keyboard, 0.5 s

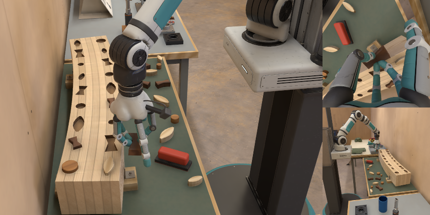R -72 645 810, 0 100 0, -100 0 -9, 13, tips 0 -17 146, 94 -31 142, 7 12 145, -6 11 145, -94 -31 143. Base. Camera 826, 0 56 83, 100 0 0

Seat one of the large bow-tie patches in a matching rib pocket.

> a60 r1 w24 q2 x13 index -2 1 1 middle 2 0 1 ring -1 0 1 little 2 1 1
